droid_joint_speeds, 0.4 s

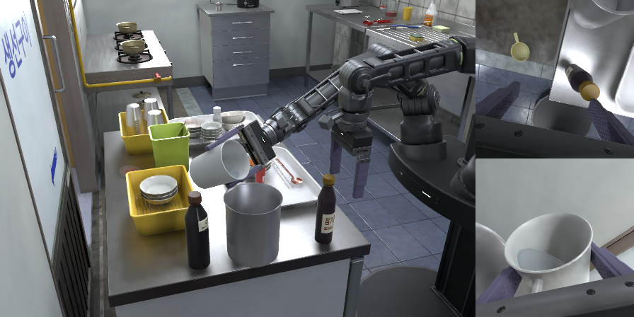R joints -37 58 -32 69 -30 -16 -25, 836 78 241, 89 39 -23, 38 -38 85, 97. L joints -29 26 -27 78 -9 80 6, 549 199 217, 0 0 -100, 0 -100 0, 110. Torso joints 536. Camera 1056 1050 777, -23 -86 -46, -96 27 -1

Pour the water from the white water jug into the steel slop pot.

[-0.15, 0.07, -0.22, 0.06, 0.19, -0.11, -0.14, 0.20, 0.00, 0.00, 0.00, 0.00, 0.00, 0.00, 0.00, 0.00, 0.000]
